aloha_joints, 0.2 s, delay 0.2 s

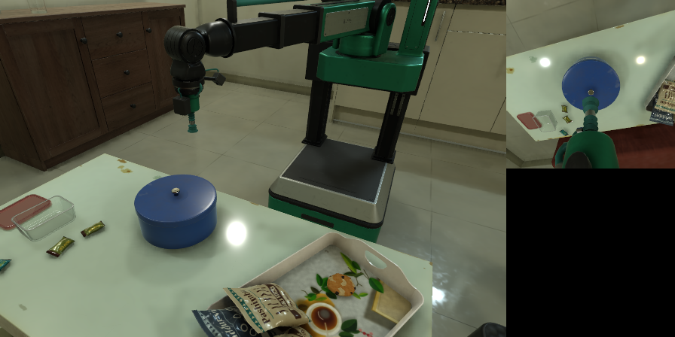R joints 19 88 129 130 0 -88 -19, 750 -235 240, 0 0 -100, 0 100 0, 40. Torso joints 377. Camera 1283 194 548, -76 -38 -52, -46 89 2
[0.324, 1.539, 0.129, 0.130, 0.000, -1.538, -0.327, 1.00, 0.377]

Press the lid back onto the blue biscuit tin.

done
